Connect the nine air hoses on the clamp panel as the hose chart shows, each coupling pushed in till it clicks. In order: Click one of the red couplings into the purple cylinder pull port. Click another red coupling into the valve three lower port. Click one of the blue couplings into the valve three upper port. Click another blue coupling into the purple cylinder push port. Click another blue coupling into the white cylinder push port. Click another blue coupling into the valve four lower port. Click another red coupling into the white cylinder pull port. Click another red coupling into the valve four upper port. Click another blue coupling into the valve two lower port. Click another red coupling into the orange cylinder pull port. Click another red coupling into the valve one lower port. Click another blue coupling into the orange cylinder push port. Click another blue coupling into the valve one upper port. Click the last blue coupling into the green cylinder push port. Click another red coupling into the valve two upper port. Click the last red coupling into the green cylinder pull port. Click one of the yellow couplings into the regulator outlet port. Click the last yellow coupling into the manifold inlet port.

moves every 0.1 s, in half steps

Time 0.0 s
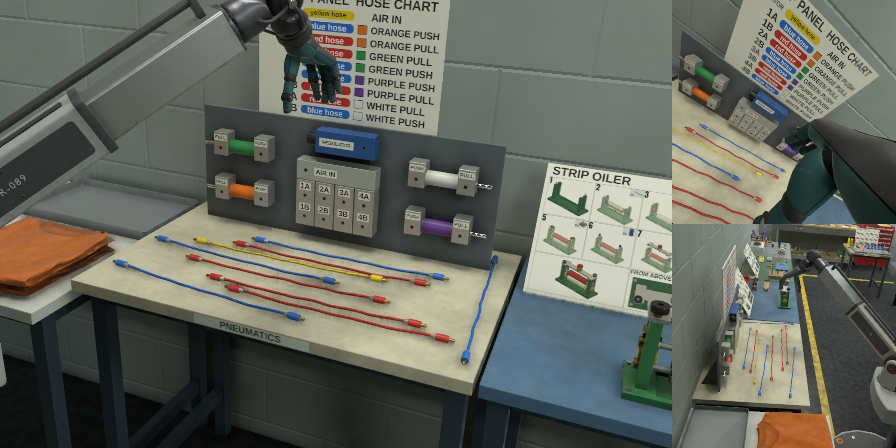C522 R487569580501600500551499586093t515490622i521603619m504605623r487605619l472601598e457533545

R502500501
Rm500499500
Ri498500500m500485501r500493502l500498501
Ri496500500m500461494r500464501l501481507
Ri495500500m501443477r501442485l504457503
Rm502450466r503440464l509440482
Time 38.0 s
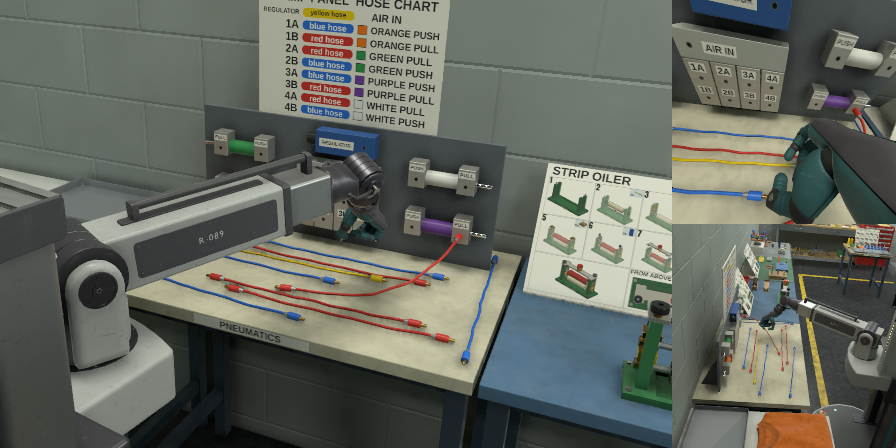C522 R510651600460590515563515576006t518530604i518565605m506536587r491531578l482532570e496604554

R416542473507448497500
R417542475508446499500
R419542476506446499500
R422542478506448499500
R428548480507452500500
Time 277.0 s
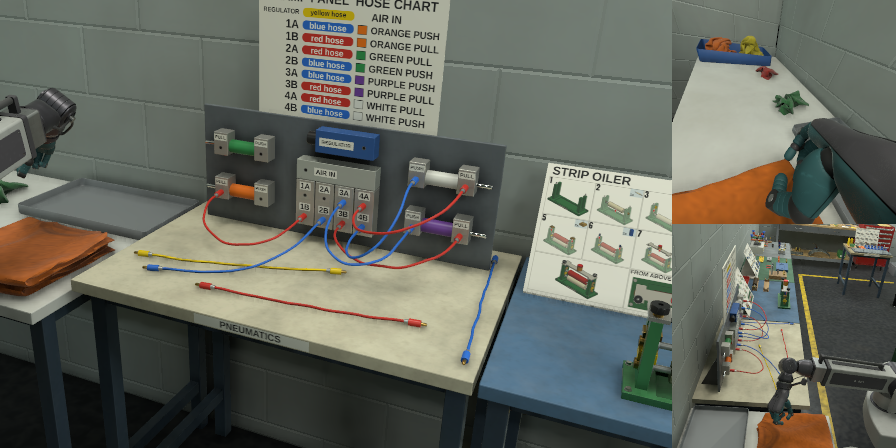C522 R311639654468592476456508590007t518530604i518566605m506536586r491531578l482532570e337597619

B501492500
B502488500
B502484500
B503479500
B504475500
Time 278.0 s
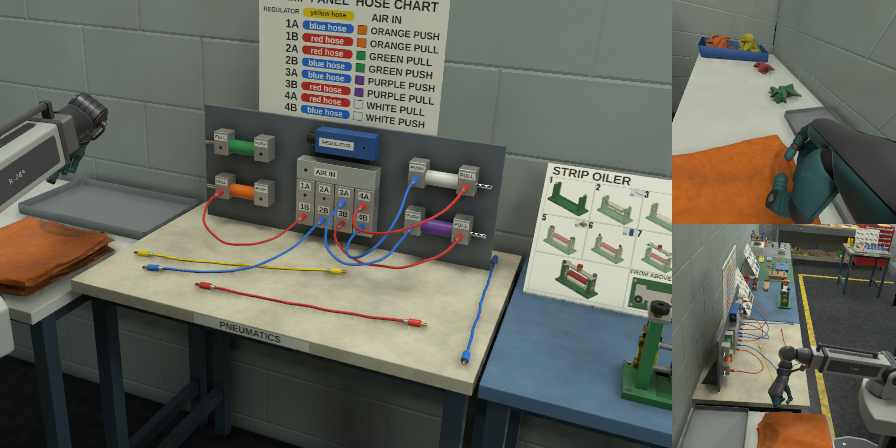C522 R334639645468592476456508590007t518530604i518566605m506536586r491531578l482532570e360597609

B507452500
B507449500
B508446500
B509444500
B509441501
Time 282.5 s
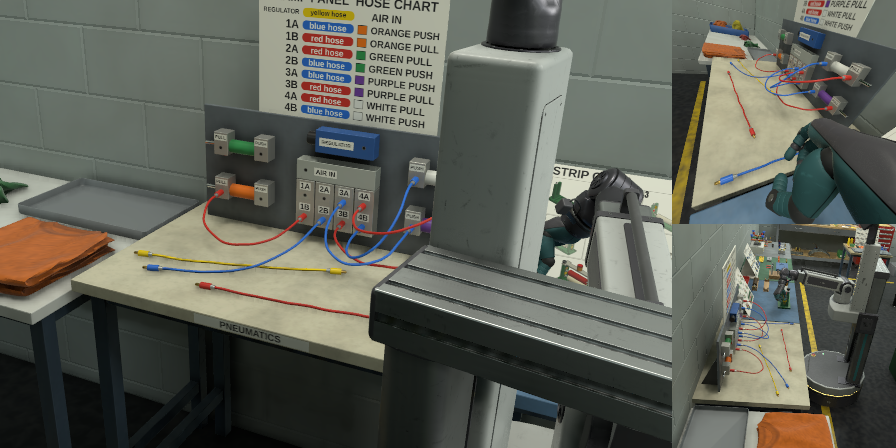C522 R590639540468592476456508589007t518530604i518566605m506536586r491531578l482532570e616597505

hold
hold
hold
hold
R492518494500488500500
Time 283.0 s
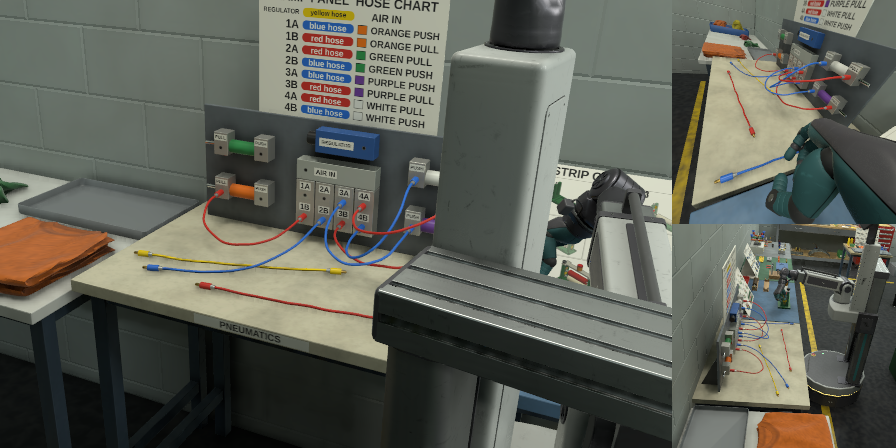C522 R590639540468592476456508589007t518530604i518566605m506536586r491531578l482532570e616597505

R477538488502474501500
R457554481500462503500
R444562474500456503500
R437570471500456503500
R432574470500456503500
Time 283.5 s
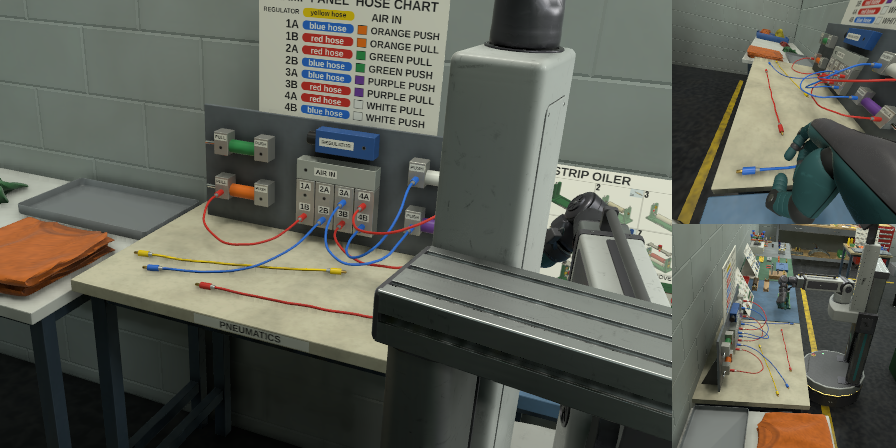C522 R579653534476591468430506571007t518530604i518566605m506536586r491531578l482532570e609609508

R436578473500460503500
R448576477500468503500
R465568484500480503500
R483552493502490501500
R495530496
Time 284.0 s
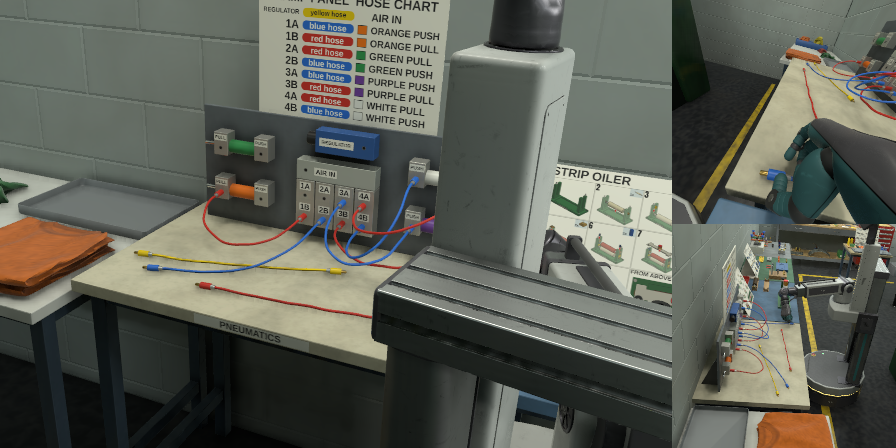C522 R567671529483591463414505551007t518530604i518566605m506536586r491531578l482532570e599624511

hold
hold
R502500501
R502502501
R502512501500504500500
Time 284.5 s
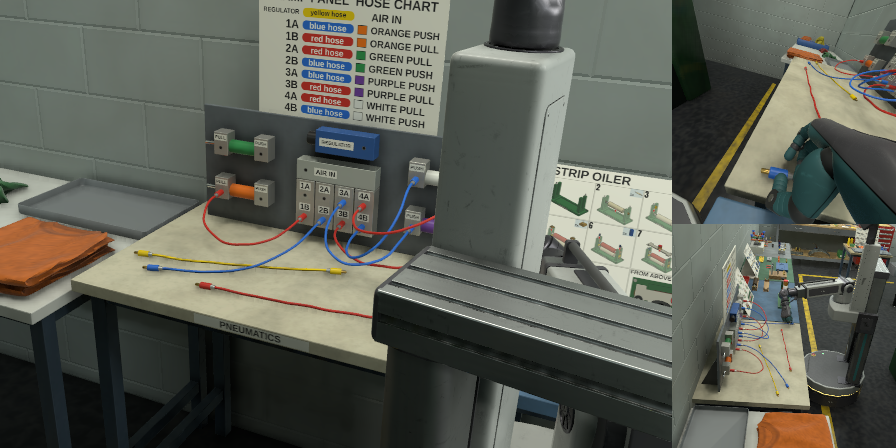C522 R566673529483591463414505551007t518530604i518566605m506536586r491531578l482532570e599625511

R504524501503508500500
R503528500503508500500
R503524500
R502516501
R503510502
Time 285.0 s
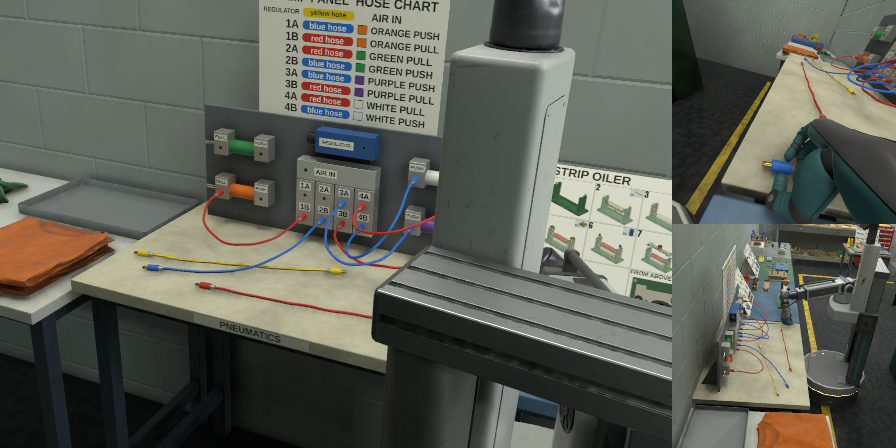C522 R566678529482592465417504555006t518530604i519564603m506536586r491531578l482532570e599629509

Ri499501502
R504508501
Ri498502503
Rt499501500i498503503m500500501
Rt499502500i499501502
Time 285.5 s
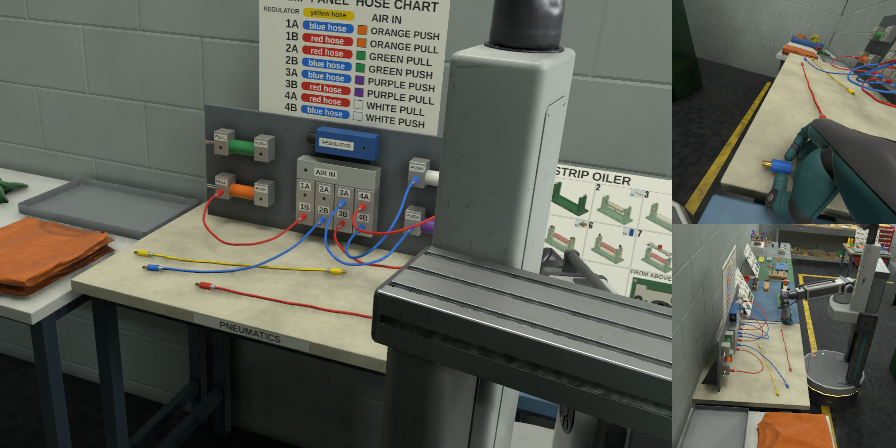C522 R566678529482592466416504555005t518530604i518563603m506536586r491531578l482532570e599629509

Rt499505500i500497501
hold
Rt499504500i500497501
Rt500504499i501497500m500500499
Rt501515493i503487493m500499497r500499496l501500498
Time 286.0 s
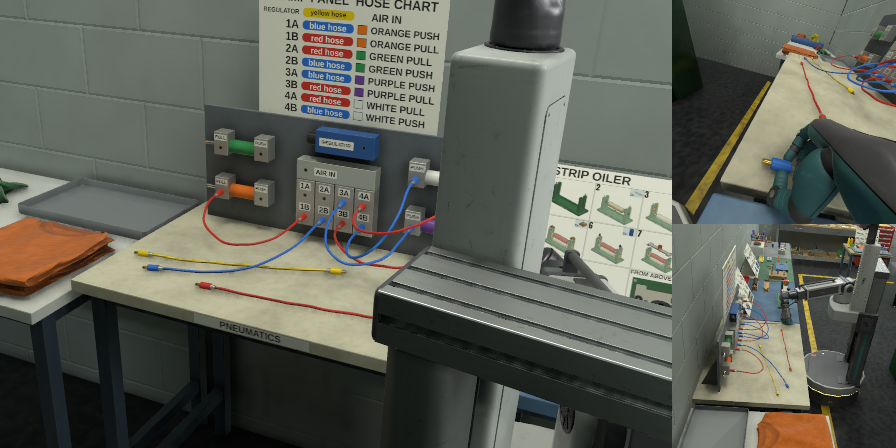C522 R566679529482592465417504555000t519533603i519560603m506536586r491531578l482532570e599629509

Rt503525484i505479484m500498496l501499496
R501506498t503528481i506477481m500498496r500499496
Rm500498496r500499496l501499496
R501504498500500500500m500498496r500499496l501500496
Rt502527480m500499496r500499496l501500496
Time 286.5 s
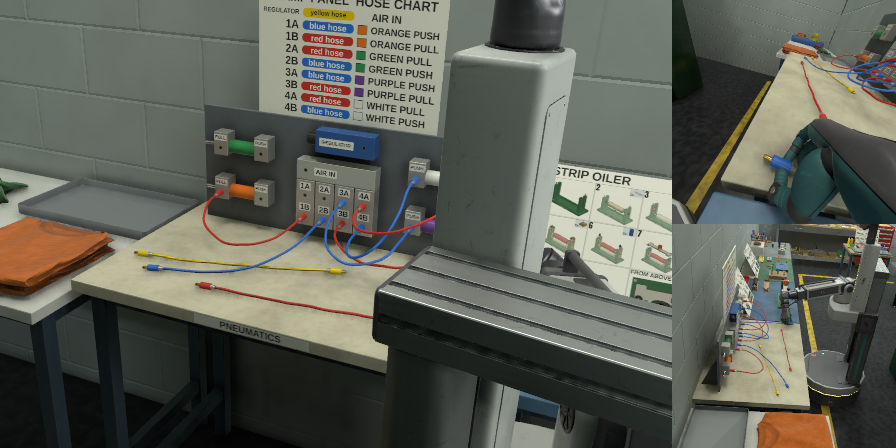C522 R567679529482592465417505555000t519536603i519558602m506533580r492530573l483531563e599629509

R500506500m500499496r500499496l501500496
Ri506477481m500499496r500499496l501500496
Rm500499496r500499496
Rm500499496r500499496l500500498
hold
Rm500500497r500500497l500500499
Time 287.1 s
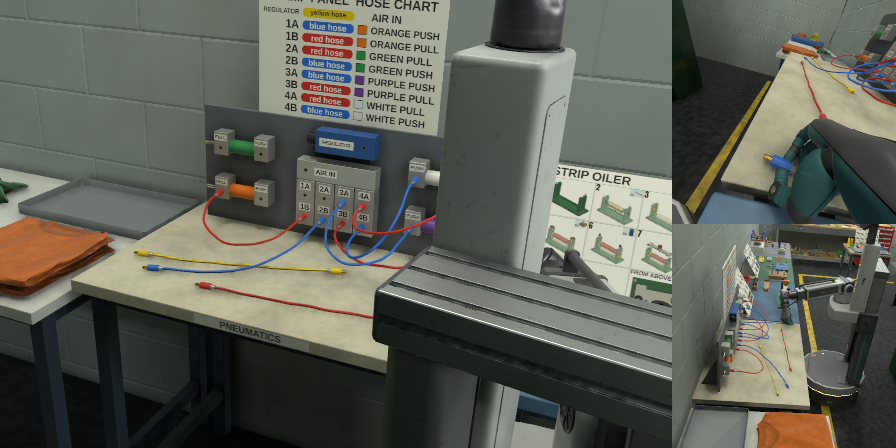C522 R567679529482592465417505555000t519536604i519558603m507531573r492528566l483531557e599629509

R500500500
R496478499500504500500
R488452499499508502500i506477480m500501498r500501498
R479424502499512502500t502525480i505478481r500501497
R469412505498518503500t502521484i505481485
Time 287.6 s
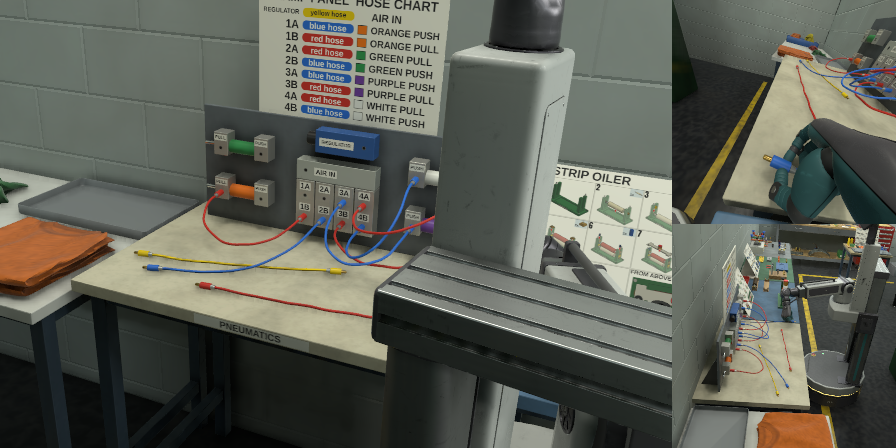C522 R564670529480592466420505559000t519536604i519558603m507532570r492529565l483531556e597622507

R465416504498520503500t502523482i505479483
R466428505496520505500t503525480i506477481
R470436508496520505500t503526478i506477479
R473444510498518503500
R476450510498516503500i506477480
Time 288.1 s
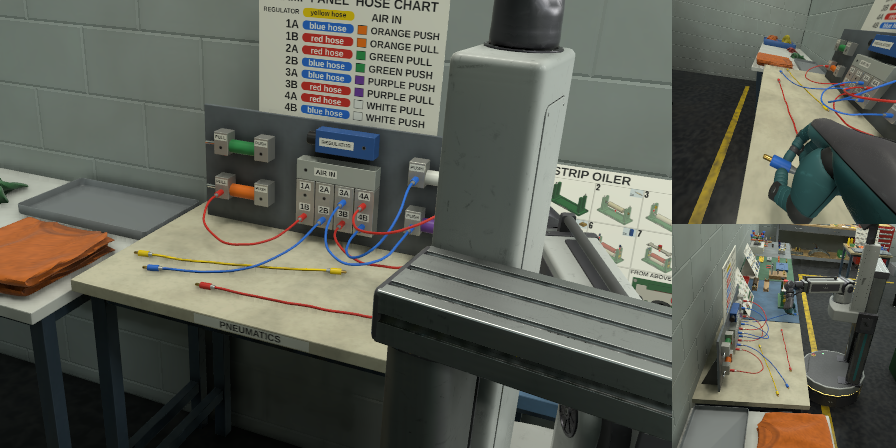C522 R555651531472591468431505572000t519536604i519558603m507533570r492529564l483531556e591608504

R476452510498516503500
R476454510499516504500t502525481i506478482
R479456509499514504500t501521485i504481486
R477456511498514503500t501520485i504482487
R476454512499516502500t500516489i503485490m500499499r500500498l500500499
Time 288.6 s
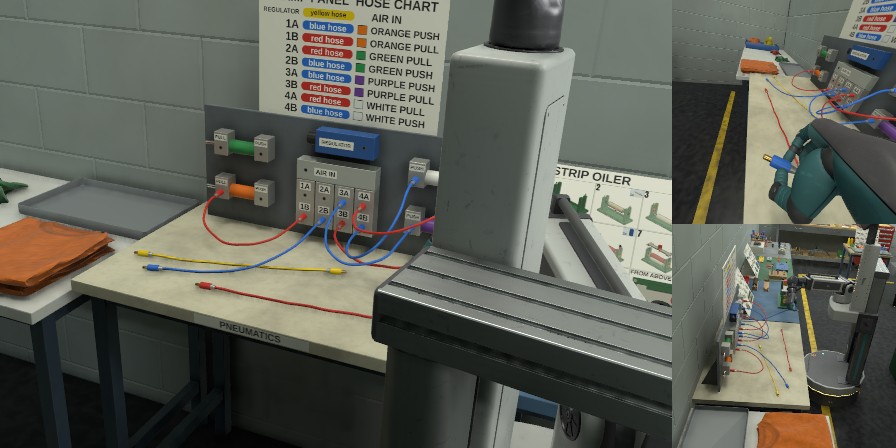C522 R548639533466589471441504581000t519536605i519559603m507533570r492529564l483531556e586599503

R474450516500518503500t500513491i502488492
R473446517499518504500l501500500
R469440522498522506500t501514490i502486491l501500501
R464430528498524506500t502517488i501483488m500501501l501500502
R458418537499528504500t503519486i502481486
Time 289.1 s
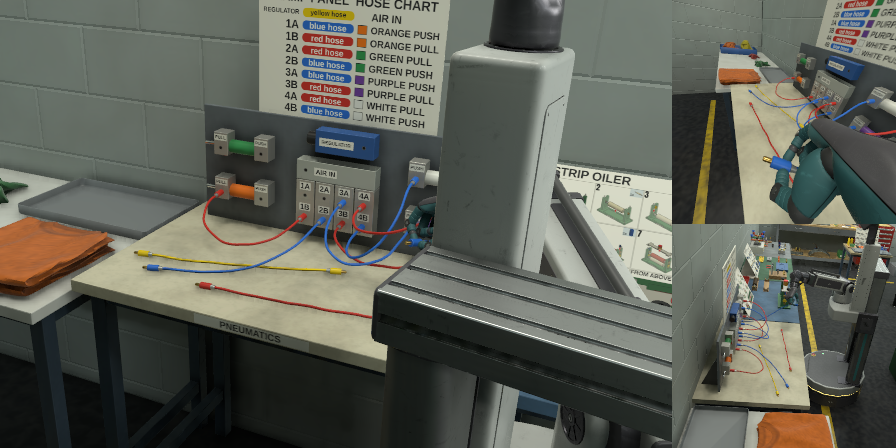C522 R540626538460588476455504589000t518536604i520559603m507532569r492529563l483531555e578587503

R454406546498532506500t503522484i505479484r499500500
R454402556500534507500t503524481i505478481
R458406561500534507500t504526479i506476479
R466418557501528506500
R474438546499520504500
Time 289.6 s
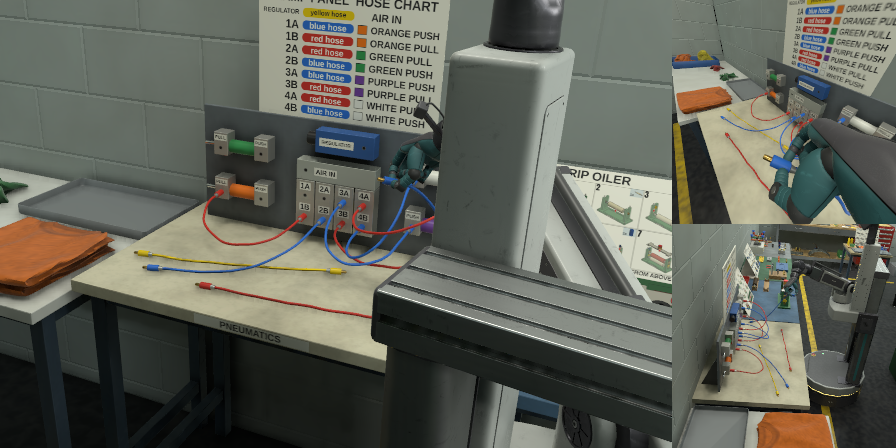C522 R528602551450586487481504598000t519536604i519559603m507533570r492529564l483531556e566568509

R488466526500512503500
hold
Rt502523483i505479483r500500498
Rt501519487i504482487m500499498r500499497l500500499
Rt500514491i503486491l500500498
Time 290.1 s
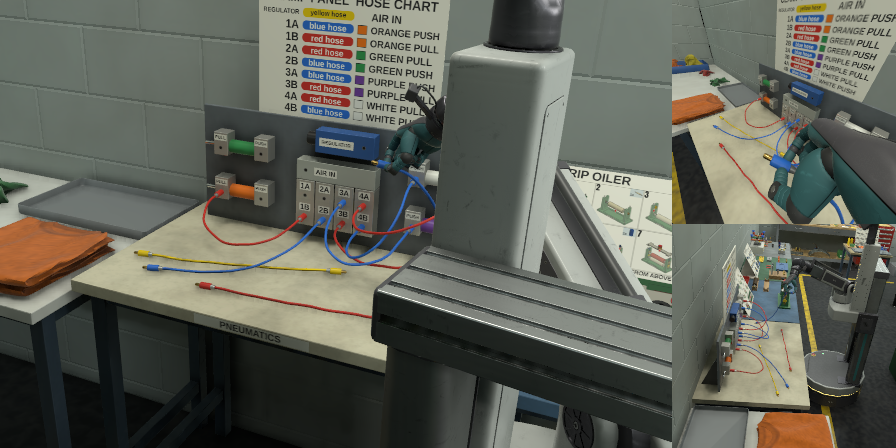C522 R525596556448585491488504599000t520536604i519559603m507532569r492528563l483531556e564565511

Rt500512492i503488492m500500499r500500498l500500499
Rm500500501r500501500l501500501
B500504500
B499509500
B498515500
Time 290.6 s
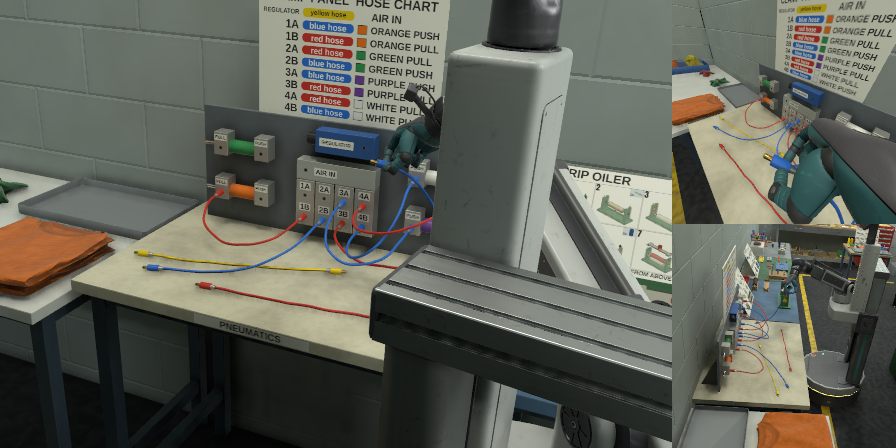C522 R524596557448585491488504599000t519536604i519559603m507532569r492529563l483531555e562565512

B497520500
R502498501 B496525500
B495530499
B494535499
B494540499
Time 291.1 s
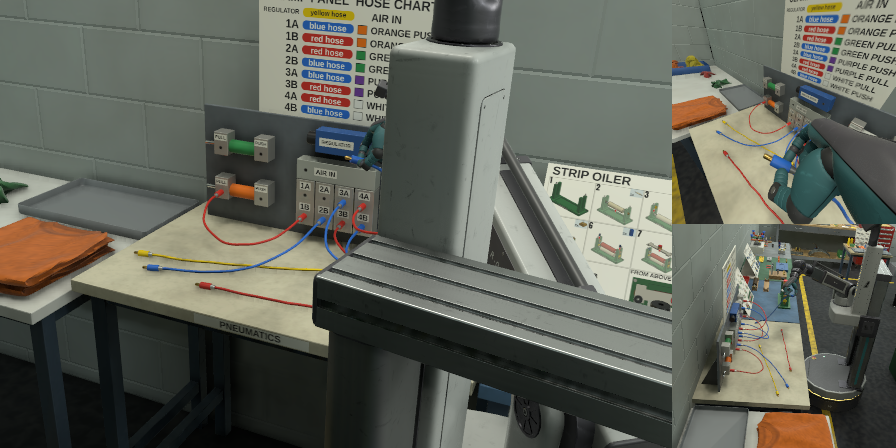C522 R511595562448585491489504599000t519536604i519559603m507532569r492529563l483531555e549565517

B494544500
B493547500
B492550499
B492554499
B492556500
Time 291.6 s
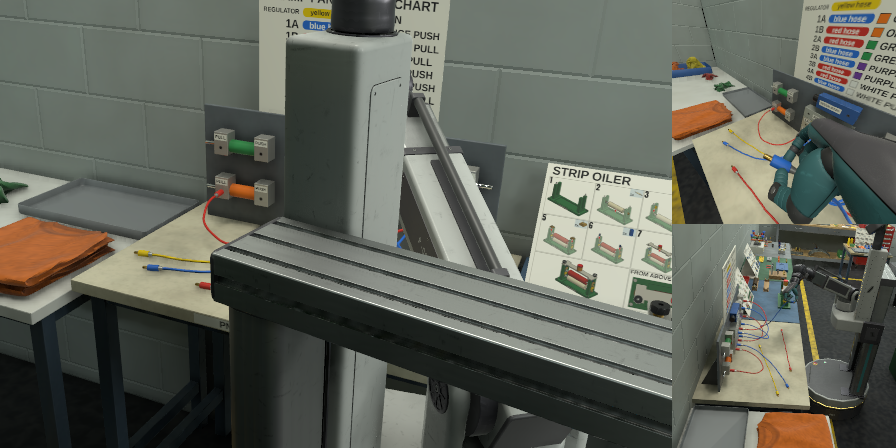C522 R488596571448585491489504599000t519536604i519559603m507532569r492529563l483531555e526565527

B491559500
B491560499
B491561499
B491561499
B491561499
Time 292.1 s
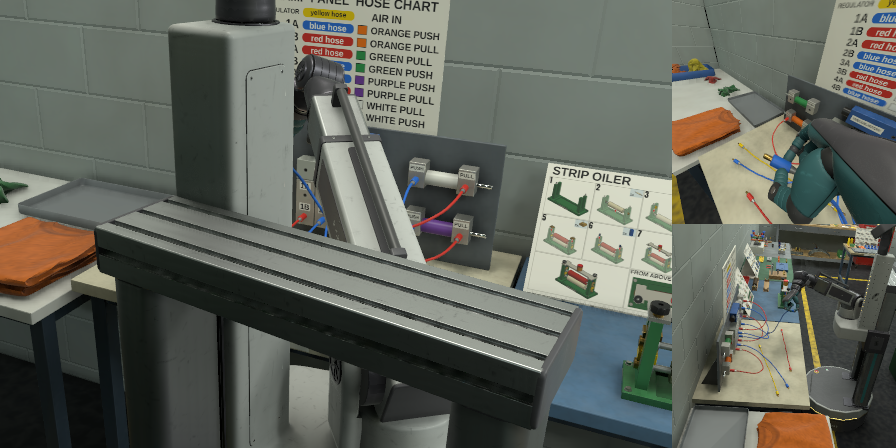C522 R459596584448585491489504599000t519536604i519559603m507532569r492529563l483531555e497565539

B491561499
B491562499
B491560499
B491557500
B491554500
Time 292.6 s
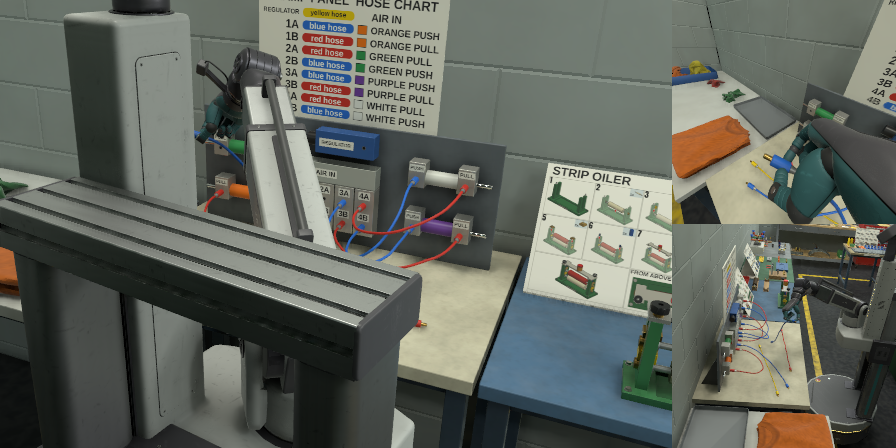C522 R430596596448585491489504599000t519536604i519559603m507532569r492529563l483531555e469565551

B492551499
B493549499
B494544500
B494541500
B494536499
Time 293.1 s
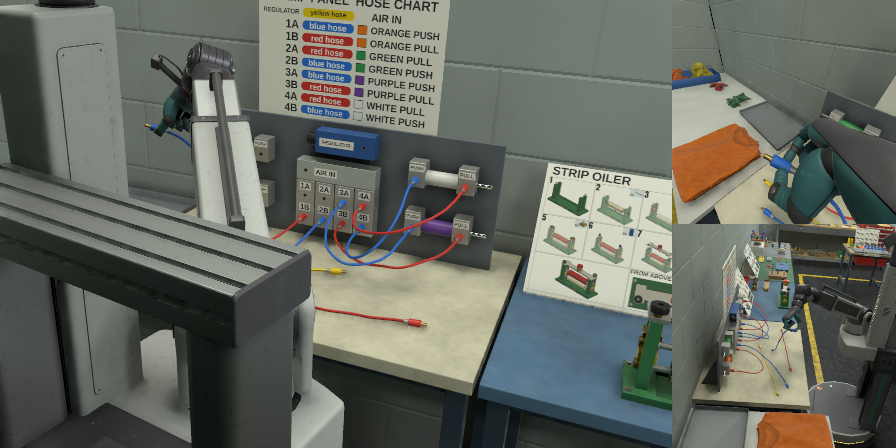C522 R407596606448585491489504599000t519536604i519559603m507532569r492529563l483531555e446565560

B495532499
B496527500
R503500502 B497521500
B498515500
B498510500
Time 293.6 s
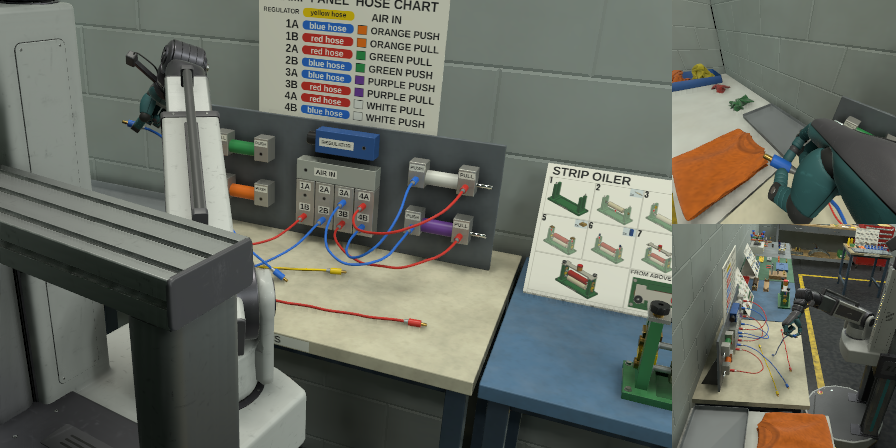C522 R396596610448585491490504599000t519536604i519559603m507532569r492529563l483531555e434565565

B499505500
hold
hold
hold
hold
